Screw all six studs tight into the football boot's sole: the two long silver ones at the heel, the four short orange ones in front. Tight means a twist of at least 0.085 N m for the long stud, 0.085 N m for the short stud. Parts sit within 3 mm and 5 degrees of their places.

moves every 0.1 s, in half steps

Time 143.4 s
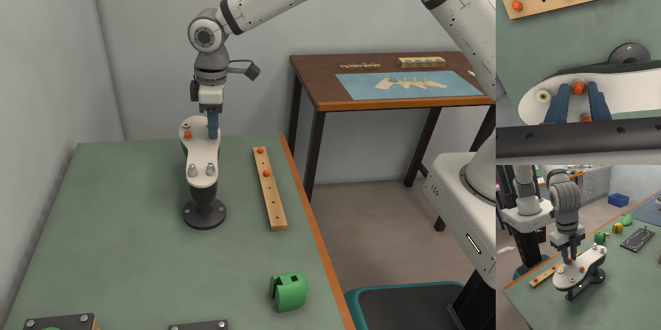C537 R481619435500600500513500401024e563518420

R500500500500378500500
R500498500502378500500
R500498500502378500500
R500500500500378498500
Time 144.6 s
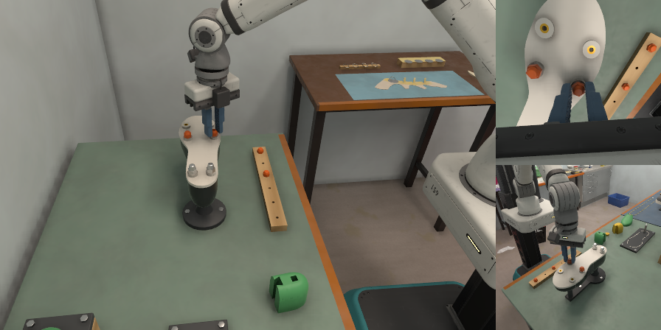C537 R481619435499600500581501559017e564518420

hold
R500500500500508500500
R500500500500548500500
R500500500500592500500
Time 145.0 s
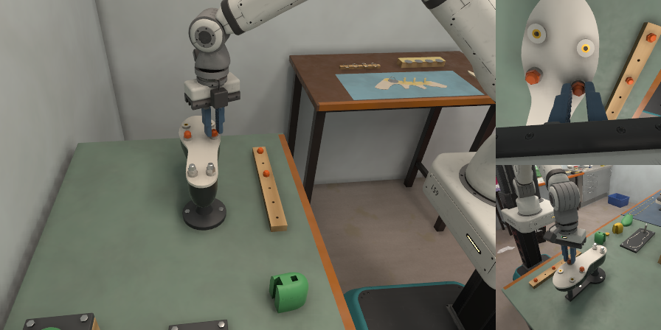C537 R481619435499600500592500539017e564518420

R500500500500616502500
R500500500500620502500
R500500500500622502500
R500500500500622500500
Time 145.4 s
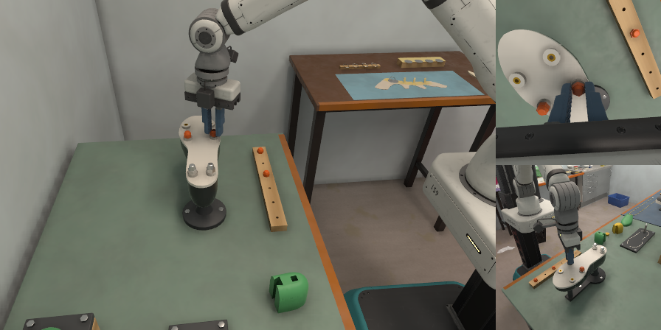C537 R481619435499600501589501455017e564518419

R500500500500622500500
R500500500500622502500
R500500500500622502500
R500498500500622502500
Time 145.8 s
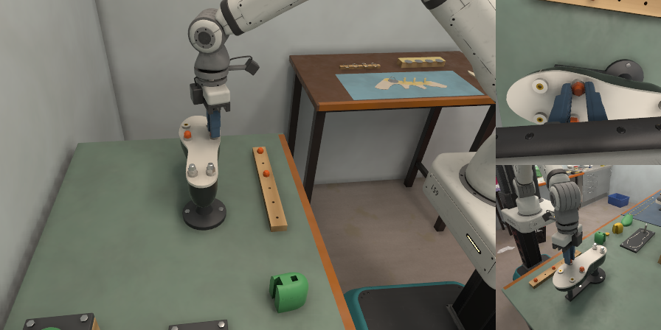C537 R481619435500600501523501403017e563518419

R500498500500622502500
R500498500500622502500
R500498500500620500500
R500498500500620500500
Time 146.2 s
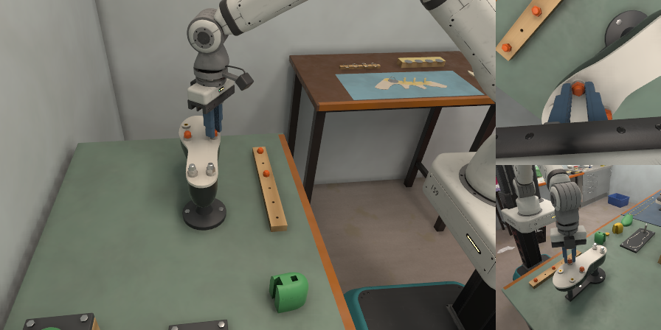C537 R481619435501600501441501419017e563519419

R500498500500622502500
R500498500500622502500
R500498500500622502500
R500498500500622502500
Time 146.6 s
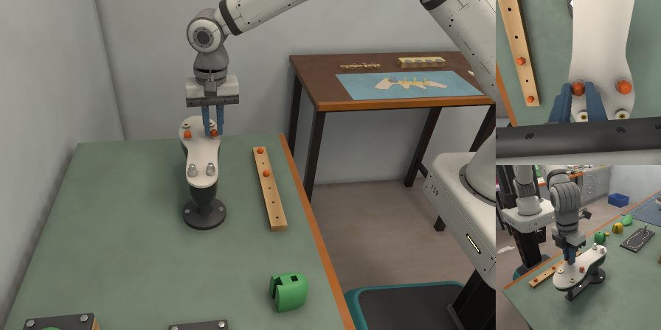C537 R481619435501600500400501494017e563519420

R500498500500622502500
R500498500500622502500
R500498500500622502500
R500498500500622502500
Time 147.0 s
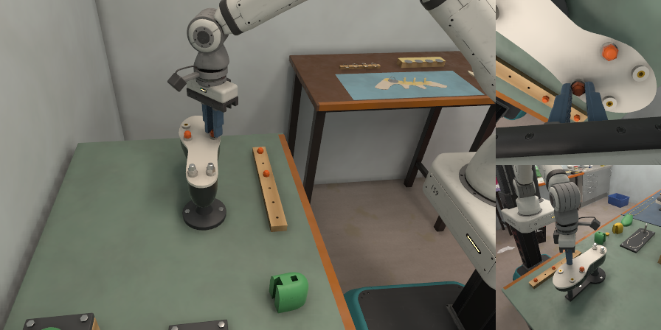C537 R481619435501600499431501573017e563519420

R500498500500622502500
R500498500500614502500
R500498500500572500500
R500498500500528500500
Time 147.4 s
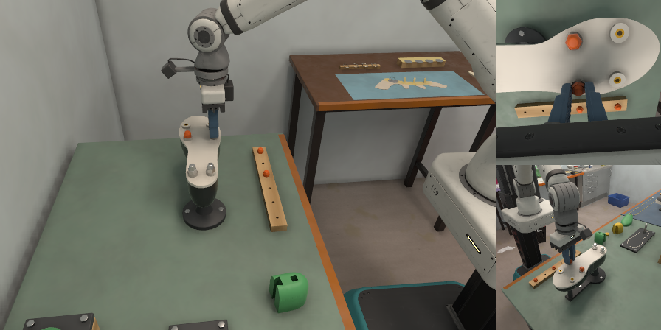C537 R481619435500600499489501599017e563519420

hold
hold
R500498500500500500515
R500498500500500500507
hold
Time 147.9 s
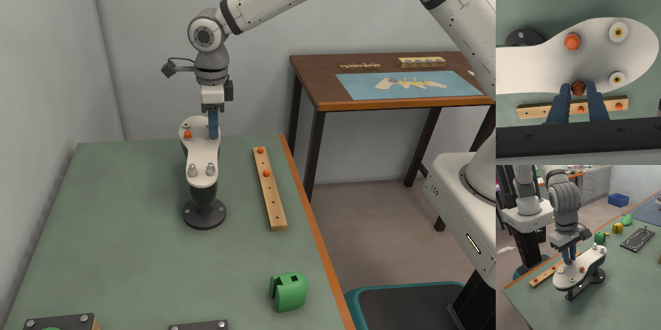C537 R481619435500600499490501599025e563519420

hold
hold
hold
R500500500500492500500
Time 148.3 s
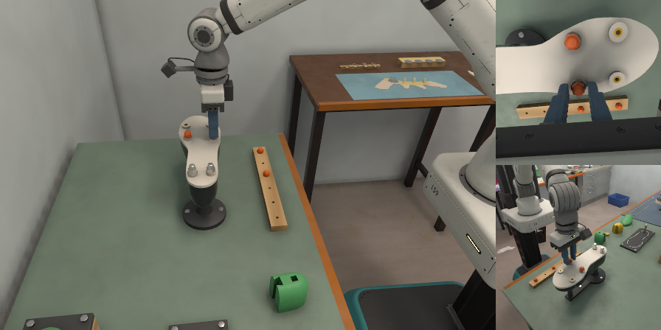C537 R481619435500600499489501599024e563519420

R500500500500452500500
R500500500500408500500
R502500500500384500500
R502500500500378500500
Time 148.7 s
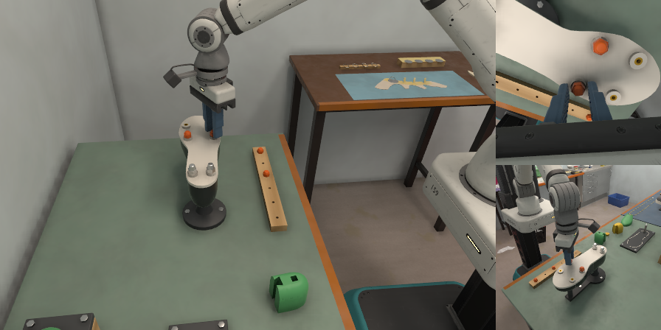C537 R481619435500600499431501573024e563519420

R500500500500378500500
R500500500500378498500
R500500500500378498500
R500498500500378500500
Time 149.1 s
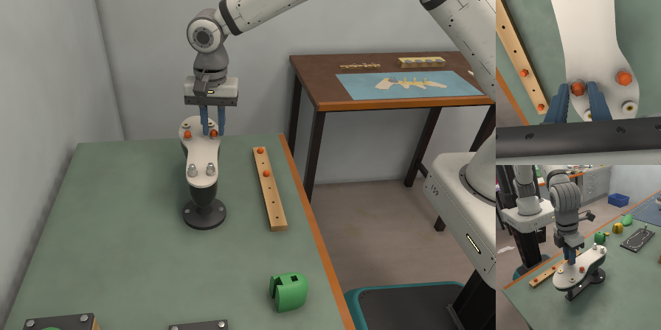C537 R481619435501600500400501494024e563519420

R500498500500378500500
R502498500500378498500
R500500500500380498500
R500500500500380500500
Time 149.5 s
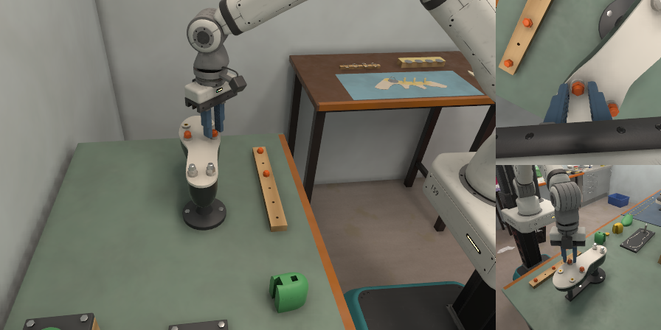C537 R481619435501600500440501420024e563519419

R500500500500378500500
R500500500500378500500
R500500500500378498500
R500500502500378498500
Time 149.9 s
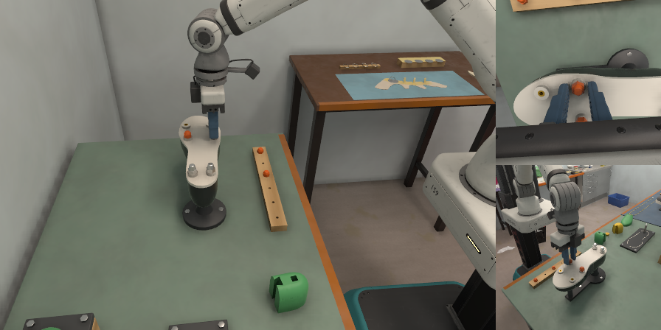C537 R481619435500600501524501403024e563519419

R500500500500378500500
R500500500500380500500
R500498500500380500500
R500498500500378500500
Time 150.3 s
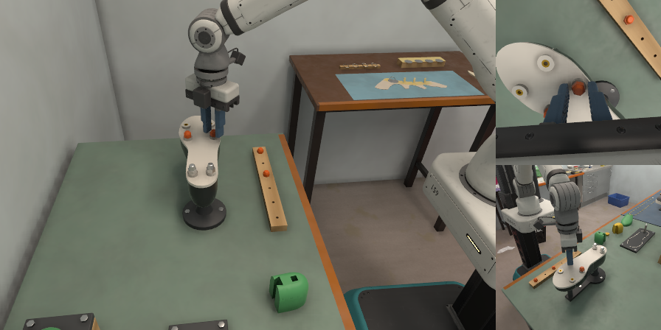C537 R481619435499600500589501455024e563518420

R500500500500378500500
R502500500500378500500
R500500500500378500500
R500500500500386500476
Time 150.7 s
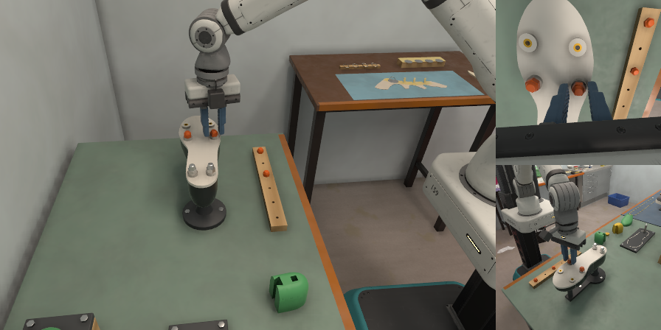C537 R481619435499600500592501540024e564518420

R500500500500428500500
R500500500500472500500
hold
R500498500500508500500
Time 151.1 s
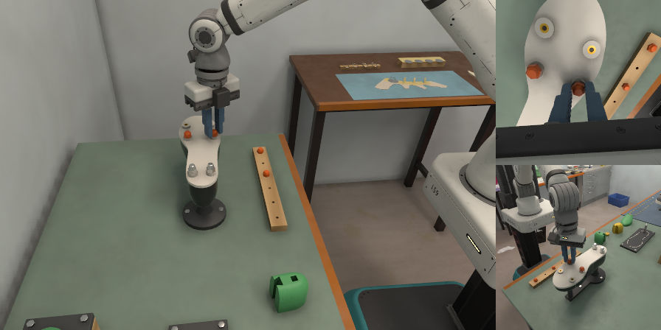C537 R481619435499600500581501559017e564518420

R500498500500546500500
R500498500500588500500
R500498500500610502500
R500498500500614502500
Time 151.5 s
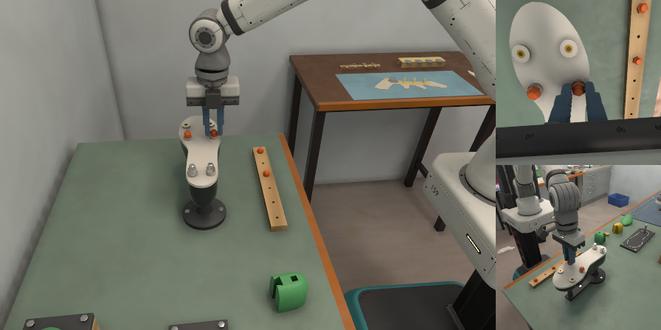C537 R481619435499600500600501501017e564518420

R500498500500614500500
R500498500500614500500
R500498500500616502500
R500498500500616502500
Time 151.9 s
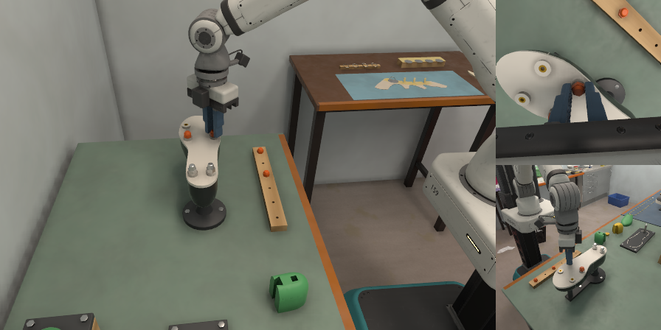C537 R481619435500600501568501427017e564518419

R500498500500614502500
R500498500500614500500
R500498500500616500500
R500498500500616502500
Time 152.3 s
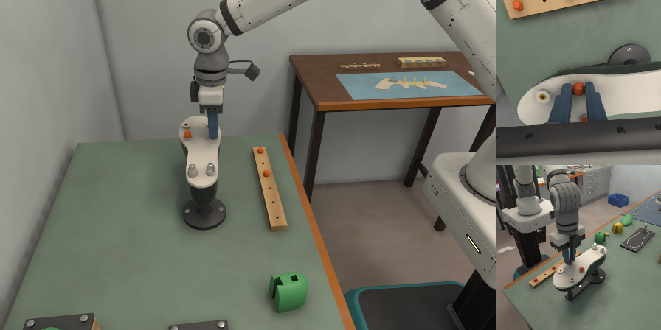C537 R481619435500600501493501400017e563519420

R500498500500614502500
R500498500500614500500
R500498500500616500500
R500498500500616500500
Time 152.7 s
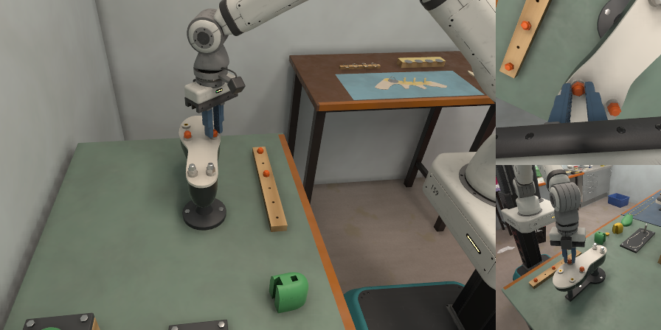C537 R481619435501600500422501438017e563519420

R500498500500614502500
R500498500500612502500
R500498500500596500500
R500498500500578500500
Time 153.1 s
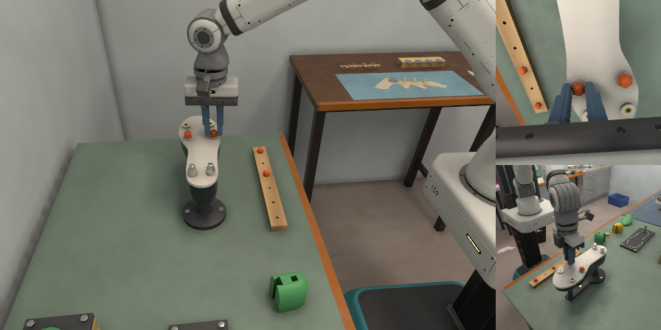C537 R481619435501600500400501506017e563519420

R500498500500558500500
R500498498500546500500
R500498498500534500500
R500498500500524502500
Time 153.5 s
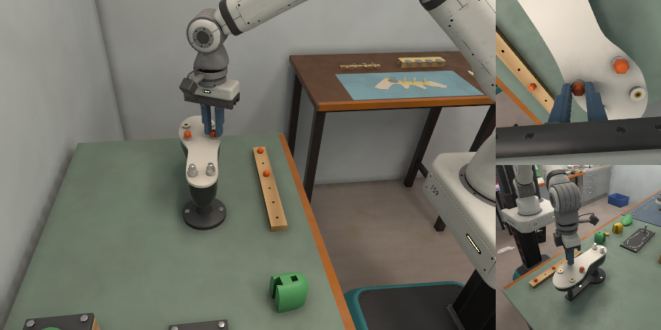C537 R481619435501600499407501535017e563519420

hold
R500498500500504500500
hold
hold
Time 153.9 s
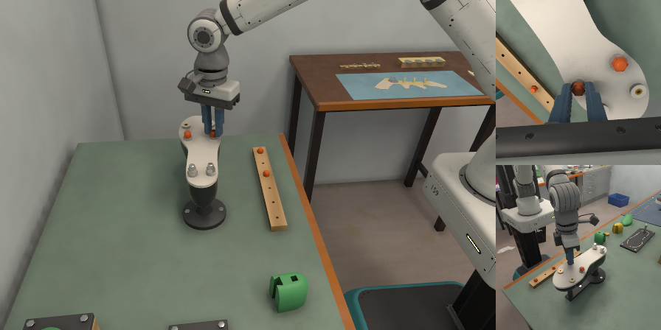C537 R481619435501600500408501538017e563519420

R500498500500500500515
R500498500500500500508
hold
hold
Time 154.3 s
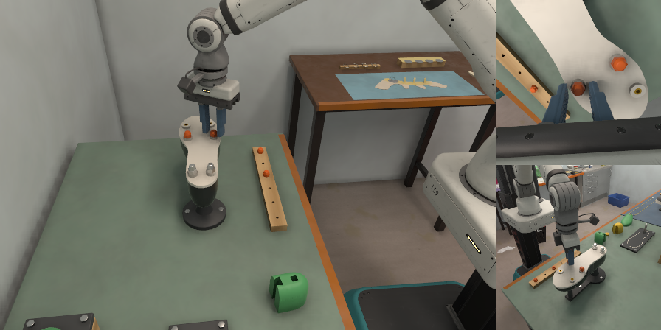C537 R481619435501600500408501538025e563519420

hold
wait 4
R502470500500484500500
R504438501500462500505
R517404503500434500500
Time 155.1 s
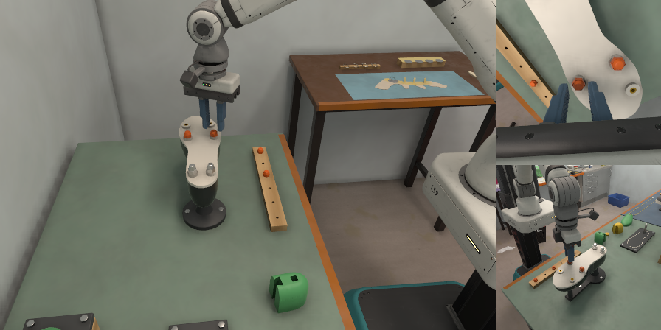C537 R481613435501600500404501527025e565517419

R533392503500412500500
R560410504500400500500
R581448506500396498500
R591506508500394498500
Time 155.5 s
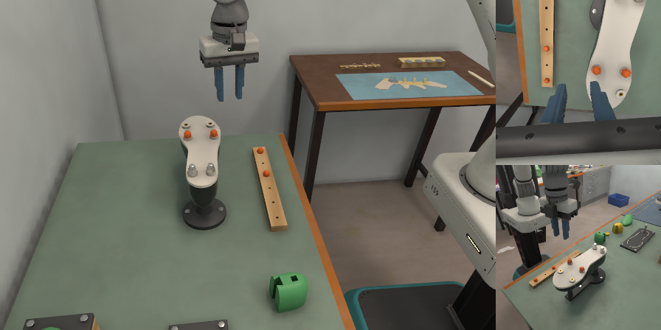C537 R492596436500600500408500460030e578505418

R590556510500396498500
R577594507500396498500
R558612504502396498500
R542622504502396500500
